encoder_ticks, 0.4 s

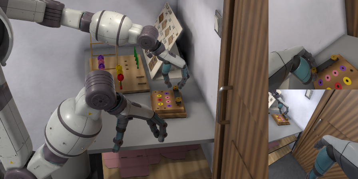R joints 17 1 38 141 21 -114 -24, 418 -406 258, 0 0 -100, 100 0 0, 119, tips 21 -13 152, 30 130 154, 6 130 155. L joints 73 31 -79 70 58 -43 19, 851 121 89, 0 -1 -100, -91 42 0, 25, tips 21 -35 153, 34 -81 155, 9 -81 154. Torso joints 553. Base. Camera -42 -1424 1068, 36 80 -49, 90 -42 -3
2236,2062,2483,3648,2292,747,1771,119,21,-13,152,30,130,154,6,130,155,2874,2406,1151,2844,2703,1563,2269,25,21,-35,153,34,-81,155,9,-81,154,553,0,0,2048

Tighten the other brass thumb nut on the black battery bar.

2234,2061,2482,3646,2291,749,1770,119,21,-13,152,30,130,154,6,130,155,2837,2363,1191,2887,2398,1342,2783,25,21,-35,153,34,-81,155,9,-81,154,554,0,0,2048
